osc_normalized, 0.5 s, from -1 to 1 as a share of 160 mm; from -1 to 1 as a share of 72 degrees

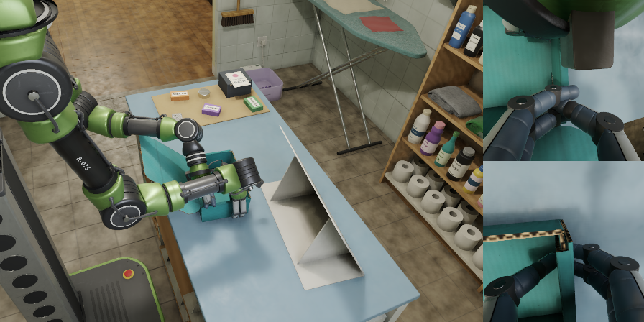R 518 -142 24, -2 -7 -100, -14 -99 7, 6, tips 0 -13 144, 12 10 144, -12 10 144. L 435 -125 80, 16 -26 -95, -28 -94 21, 0, tips 0 -8 138, 12 8 140, -12 12 136. Base. Camera 142 -864 1025, 34 64 -69, 91 -42 6

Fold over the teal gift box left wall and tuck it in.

[0.000, 0.000, 0.000, 0.000, 0.000, 0.000, 0.58, 0.000, -0.056, 0.009, 0.000, 0.066, 0.013, 0.000, 0.069, 0.012, 0.000, 0.000, 0.000, 0.000, 0.000, 0.000, 0.99, 0.000, -0.015, -0.010, 0.000, 0.014, -0.011, 0.000, 0.010, -0.007, 0.000, 0.000, 0.000]
